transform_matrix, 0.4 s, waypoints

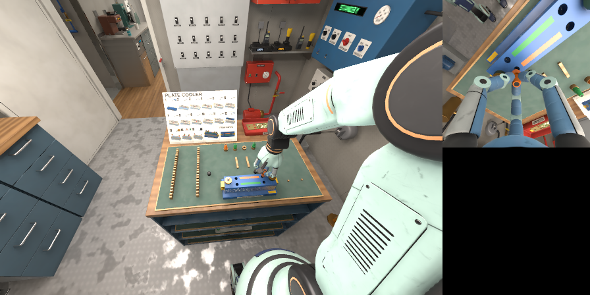R 375 -11 133, 0 0 -100, 95 31 0, 9, tips 0 -12 146, 11 6 146, -12 7 146. Base. Head -5 49. Camera 46 204 680, 66 -5 -75, -8 -100 0
matrix: -0.308 0.951 -0.001 0.375 0.951 0.308 -0.004 -0.011 -0.003 -0.002 -1.000 0.133; gripper: 0.009; thumb: 0.000 -0.012 0.146; index: 0.011 0.006 0.146; middle: -0.012 0.007 0.146
base: 0.000 0.000 0.000
head: -0.080 0.849

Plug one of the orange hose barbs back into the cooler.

matrix: -0.308 0.951 -0.001 0.373 0.951 0.308 -0.004 -0.009 -0.003 -0.002 -1.000 0.128; gripper: 0.000; thumb: 0.000 0.003 0.138; index: -0.010 -0.005 0.133; middle: 0.009 -0.005 0.133
base: 0.000 0.000 -0.001
